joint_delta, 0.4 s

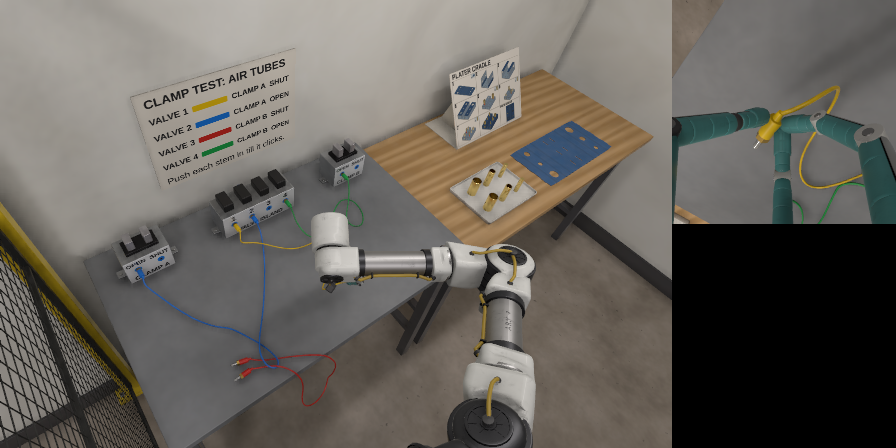R joints 64 61 -74 120 63 -102 41, 516 -362 961, 8 -28 -96, 96 27 0, 6, tips 0 -20 198, 3 1 199, -5 1 200. Torso joints 429. Base. Camera 75 80 1955, 47 -42 -78, -59 -81 8

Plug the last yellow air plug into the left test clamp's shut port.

R521382465511468486432506t500510497i485492493m517491492 T501 B500500500
